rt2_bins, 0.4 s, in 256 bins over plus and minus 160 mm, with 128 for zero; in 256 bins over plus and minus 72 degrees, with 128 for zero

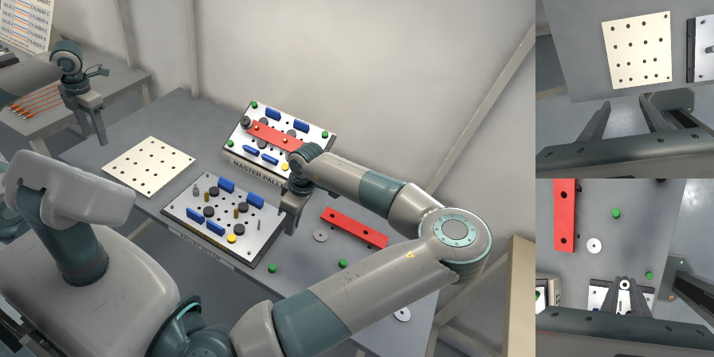R 501 -176 118, 0 -1 -100, -100 0 0, 21. L 399 493 186, 0 0 -100, 0 -100 0, 66. Base. Camera -45 -347 867, 64 31 -71, 52 -85 9

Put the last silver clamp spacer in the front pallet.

0 127 183 125 128 128 128 255 128 128 128 128 128 128 124 128 128 128
